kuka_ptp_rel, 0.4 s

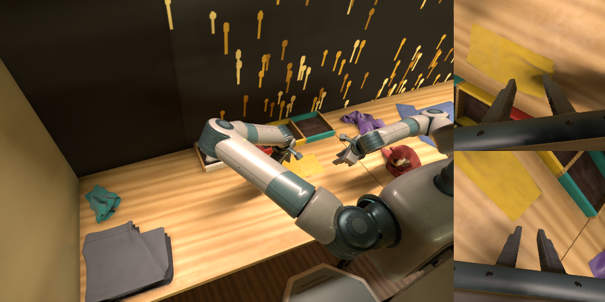R joints 65 40 -85 139 41 -101 57, 501 -166 101, 46 -5 -89, 51 -81 30, 31. L joints 101 31 -123 114 79 -45 -66, 568 82 94, 14 -27 -95, -45 84 -30, 53. Torso joints 736. Base. Camera -116 633 1097, 63 -25 -73, -37 -93 -1

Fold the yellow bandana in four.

R: PTP_REL {A1 -1.55, A2 0.86, A3 4.84, A4 -1.00, A5 4.74, A6 -0.18, A7 8.77}
L: PTP_REL {A1 -1.85, A2 -9.79, A3 2.79, A4 -14.53, A5 14.11, A6 -8.84, A7 -23.07}
